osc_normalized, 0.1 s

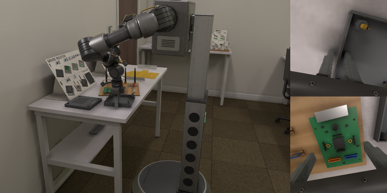R 479 -138 84, 0 0 -100, -34 94 0, 102. L 356 115 20, 0 0 -100, 15 -99 0, 22. Base. Camera -197 1456 596, 25 -91 -34, -96 -28 2

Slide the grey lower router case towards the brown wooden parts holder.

[0.000, 0.000, 0.000, 0.000, 0.000, 0.000, -0.85, 0.000, 0.000, 0.000, 0.000, 0.000, 0.000, 0.50, 0.000, 0.000, 0.000]
